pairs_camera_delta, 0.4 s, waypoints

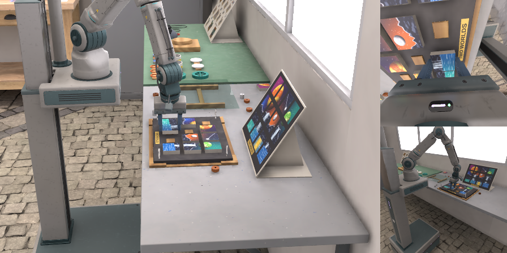R -73 2 1878, -2 81 59, -100 3 -7, 55. Base. Camera 822, 0 -91 -41

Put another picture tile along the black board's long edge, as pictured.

position x=-1 y=+10 z=+5 grip=-10
